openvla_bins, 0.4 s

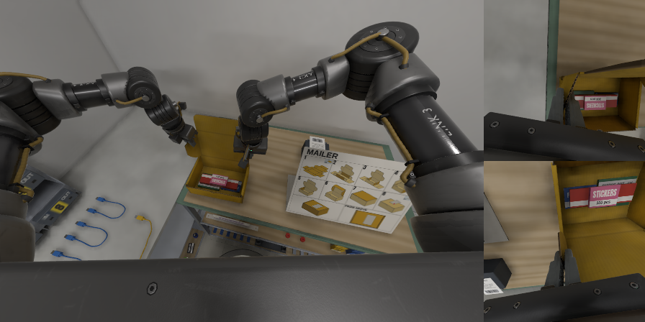R 27 -22 638, -2 35 94, -100 -8 1, 4. L -211 -75 675, 14 37 92, 91 31 -27, 6. Base. Head -1 54. Camera 712, 0 -58 -81

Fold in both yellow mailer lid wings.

120 127 128 127 154 160 16 134 130 127 128 101 95 17 128 128 128 128 128
